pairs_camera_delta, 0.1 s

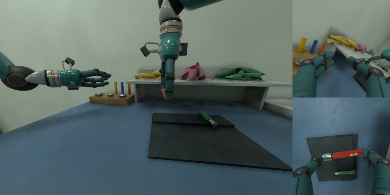R 65 -20 303, 0 97 25, 14 -25 96, 95, tips 0 -52 147, 12 56 147, -12 64 147. L -174 -82 420, 81 -11 57, 53 -27 -81, 34, tips 0 26 145, 12 -25 146, -12 -25 146. Base. Head 24 14. Camera 1014, 0 -97 -25

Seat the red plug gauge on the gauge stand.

R: position x=+0 y=-8 z=-3 rotation rx=+0.0 ry=-1.0 rz=-0.2 grip=-15 thumb thumb_x=+0 thumb_y=+8 thumb_z=+0 index index_x=+0 index_y=-9 index_z=+1 middle middle_x=+0 middle_y=+0 middle_z=+0 | L: position x=+15 y=+0 z=-23 rotation rx=-6.5 ry=+4.7 rz=-2.4 grip=+1 thumb thumb_x=+0 thumb_y=+0 thumb_z=+0 index index_x=+0 index_y=+0 index_z=+0 middle middle_x=+0 middle_y=+0 middle_z=+0
